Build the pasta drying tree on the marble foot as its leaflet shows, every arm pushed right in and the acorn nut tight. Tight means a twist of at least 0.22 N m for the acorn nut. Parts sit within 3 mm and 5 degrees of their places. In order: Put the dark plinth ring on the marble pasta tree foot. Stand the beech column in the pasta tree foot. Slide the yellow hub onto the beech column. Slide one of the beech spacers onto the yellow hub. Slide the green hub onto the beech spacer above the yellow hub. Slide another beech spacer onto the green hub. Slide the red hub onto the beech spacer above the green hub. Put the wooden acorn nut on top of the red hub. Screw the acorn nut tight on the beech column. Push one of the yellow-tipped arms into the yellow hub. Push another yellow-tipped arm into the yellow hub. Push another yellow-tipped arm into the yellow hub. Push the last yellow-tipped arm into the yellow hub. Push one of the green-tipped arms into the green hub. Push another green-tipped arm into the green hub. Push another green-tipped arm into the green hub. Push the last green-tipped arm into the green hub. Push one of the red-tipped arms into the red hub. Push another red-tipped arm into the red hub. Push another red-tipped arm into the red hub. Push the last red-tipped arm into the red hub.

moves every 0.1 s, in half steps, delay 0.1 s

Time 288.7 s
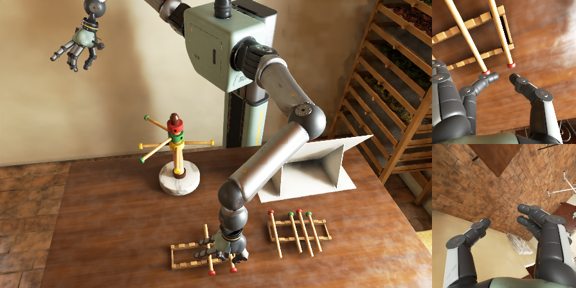C543 R367659532461587469456453424048t500466645i523532646m500531647r477602629e398595628 L515738371500600500598500479018t500519645i523400632m500483647r477399631e563634418

L501498504500500500500
hold
L500498502 B499500501
B492500507
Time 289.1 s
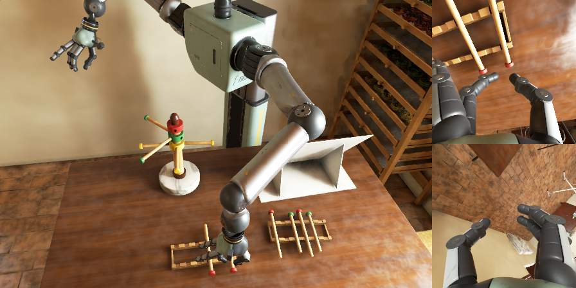C543 R367659532461587469456453424048t500466645i523532646m500531647r477602629e398595628 L515738371500600500598500479018t500519645i523400632m500483647r477399631e563634418

B479499518
L505496505 B464498530
B452497539
B445496546
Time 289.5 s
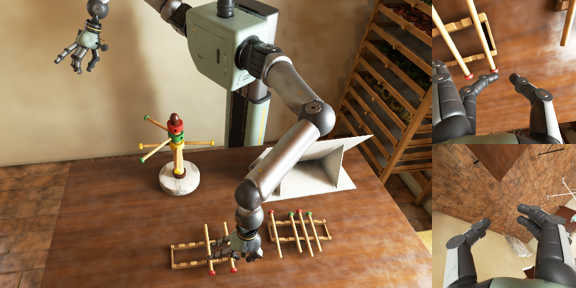C543 R376660529464587467461453421048t500466645i523532646m500531647r477602629e403596628 L535739378500600500599500486018t500519645i523400632m500483647r477399631e586634432

B442495549
B444495547
B450496542
B461498534
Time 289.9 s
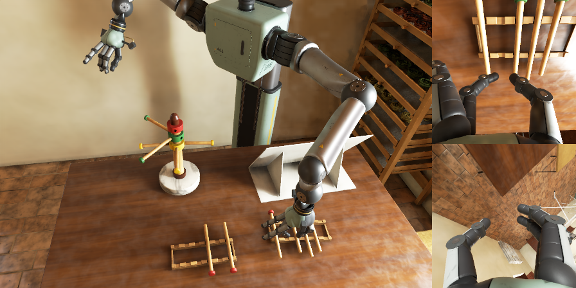C543 R401659528468587461473453416048t500466645i523532646m500531647r477602629e411595627 L579738401500600500600500500018t500519645i523400632m500483647r477399631e618635459

B473499524
B488499511
hold
hold
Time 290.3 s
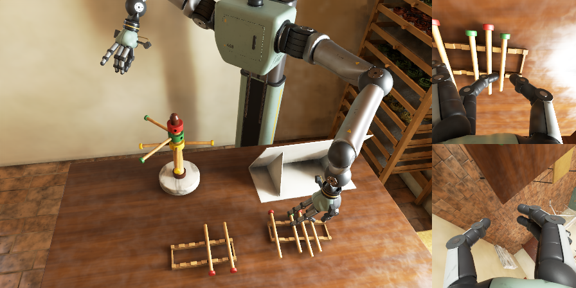C543 R410659528471587460478453415048t500466645i523532646m500531647r477602629e414595627 L595738411499600500600501505018t500519645i523400632m500483647r477399631e628635468

hold
hold
hold
hold
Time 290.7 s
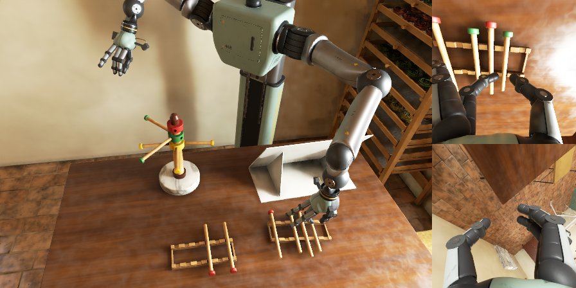C543 R409660527471587460477453415048t500466645i523532646m500531647r477602629e414595628 L594739410500600500600500505018t500519645i523400632m500483647r477399631e628634469

hold
hold
hold
L498514502
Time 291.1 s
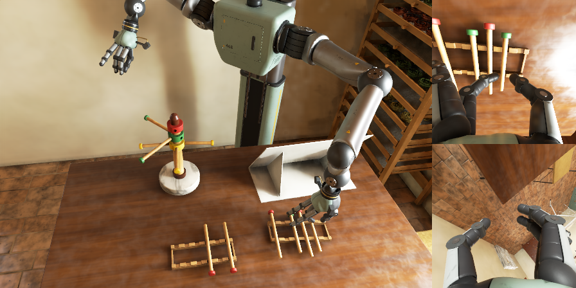C543 R409660527471587460477453415048t500466645i523532646m500531647r477602629e414595627 L594739411500600500600500505018t500519645i523400632m500483647r477399631e628634468

L498530502
L498538502
L498536502
L498532502
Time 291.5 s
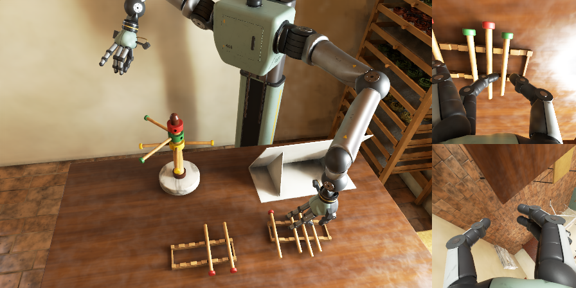C543 R409659527471587460477453415048t500466645i523532646m500531647r477602629e414595627 L594745411500600500600500505018t500519645i523400632m500483647r477399631e625637467

L498530502
L500528502
L502524502
L500512502
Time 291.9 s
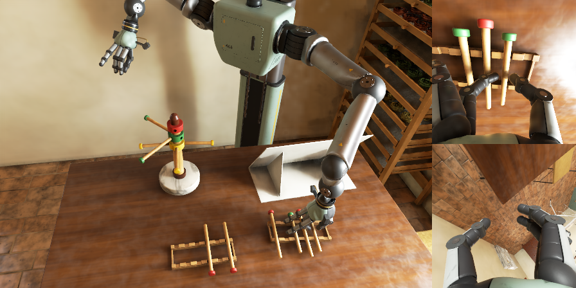C543 R409659527471587460477453415048t500466645i523532646m500531647r477602629e414595627 L594752411500600500600500505018t500519645i523400632m500483647r477399631e623640466

Lm500499500
Lm500497501
hold
Lt500499500i500497498m500499501r500498498
Lt500495500m500503501
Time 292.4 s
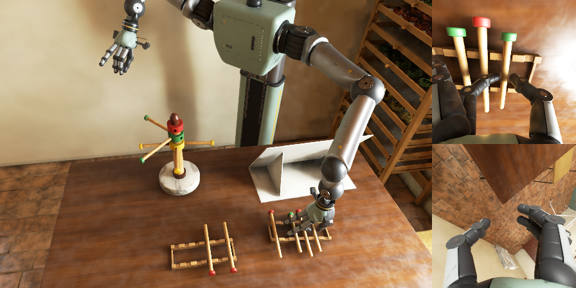C543 R409659527471587460477453415048t500466645i523532646m500531647r477602629e414595627 L594753411500600500600500506016t500519645i523400631m500485646r477399631e623640466

hold
Lm500504500
Lt500495500m500505500
Lt500501500m500506500
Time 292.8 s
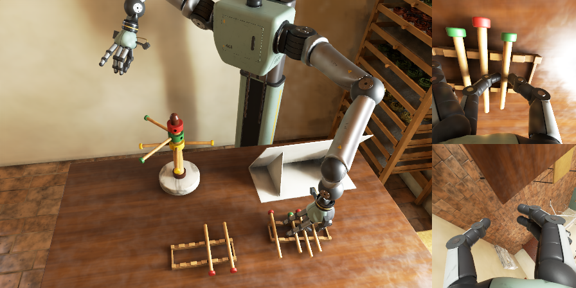C543 R409659527471587460477453415048t500466645i523532646m500531647r477602629e414595627 L594753411500600500600500505009t500515645i523398629m500488647r477400632e623640466

Lt500497499m500505498
Lt500493497i500504504m500510495r500500499
Lt500488495i500506505m500515492r500504503
Li500506505r500506505
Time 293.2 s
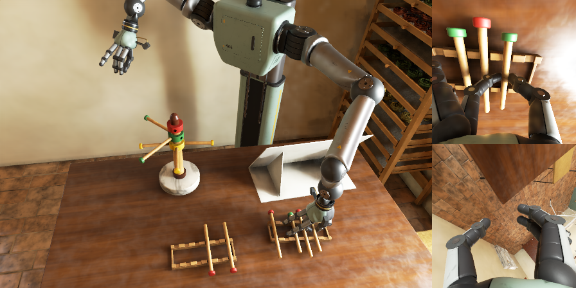C543 R409659527471587460477453415048t500466645i523532646m500531647r477602629e414595627 L593753411500600500600500505007t500515645i523400632m500490646r477403634e623640466

L500498502i500506505m500515493r500506504
Lt500489496i500506505r500504503
Li500507505
Li500506504r500505503
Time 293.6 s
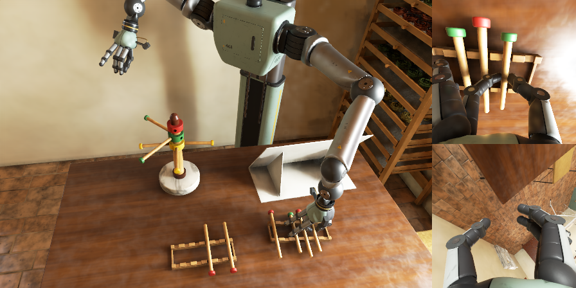C543 R409659527471587460477453415048t500466645i523532646m500531647r477602629e414595627 L594754411500600500600500505006t500514645i523407637m500490646r477409639e623640466

L498494502r500502501
L498480502i500505503
L500466502i500505503r500503502
L500456502
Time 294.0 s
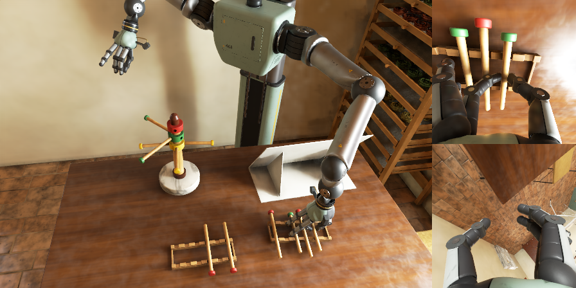C543 R409659527471587460477453415048t500466645i523532646m500531647r477602629e414595627 L593750411500600500600500505006t500514645i523413641m500490646r477412640e625639467

L500454502i500504502m500516493r500504502
L498458502r500501501
L500464502
L500478502i500503501r500501500
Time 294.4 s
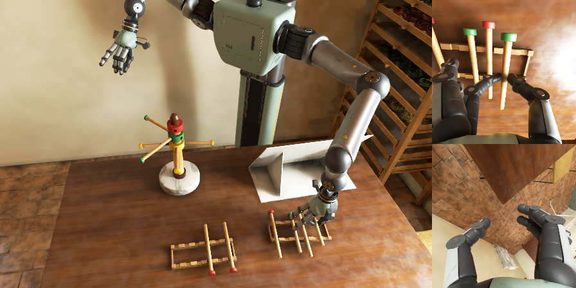C543 R409659527471587460477453415048t500466645i523532646m500531647r477602629e414595627 L593741411500600500600500505006t500514645i523417643m500490647r477414642e627636468

Lr500498499
hold
L500498502i500503501r500500499
L496496503500502500500r500499499
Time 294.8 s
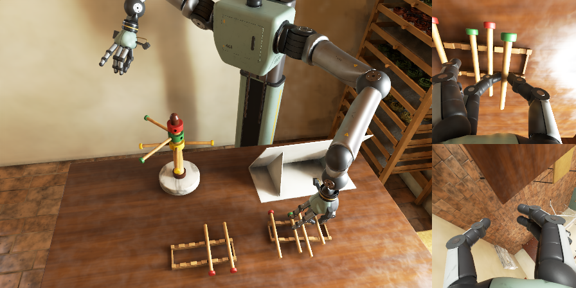C543 R409659527471587460477453415048t500466645i523532646m500531647r477602629e414595627 L593741410500600500600500505006t500514645i523420644m500490647r477413641e627636468

L476488501500510500500
L451476497500518500500
L424466495500532500500
L404462497500544500500
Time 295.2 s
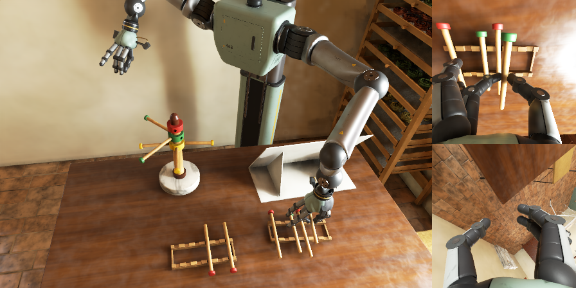C543 R409659527471587460477453415048t500466645i523532646m500531647r477602629e414595627 L584737410500600500600500491006t500514645i523422645m500490647r477416643e622634465

L390456501500554500500
L389454506500560500500
L390452511500566500500
L395452517500568500500
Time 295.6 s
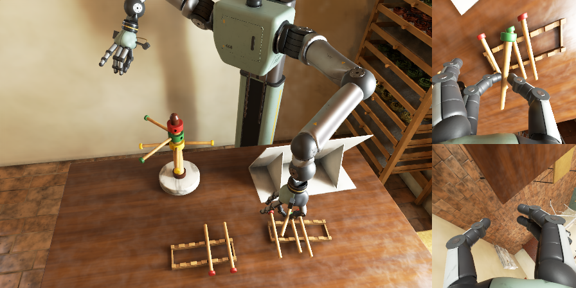C543 R409659527471587460477453415048t500466645i523532646m500531647r477602629e414595627 L560727410500600500586500449006t500514645i523422645m500490647r477416643e608629460

L394452523500570500500
L398452528500570500500
L403454535500570500500e434464497
L406454539498572502500
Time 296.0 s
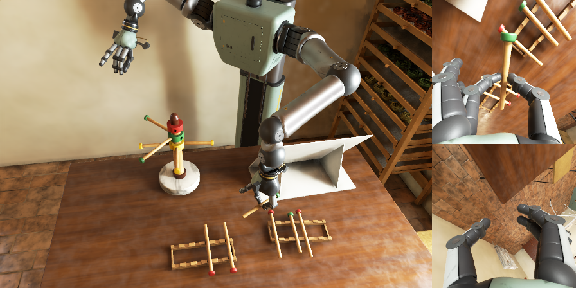C543 R409660527471587460477453415048t500466645i523532646m500531647r477602629e414595628 L538718416500600500549500413006t500514645i523422645m500490647r477416643e594623458

L407454547500572502500
L410454552500570500500
L412454558500570500500
L413454564500570500500
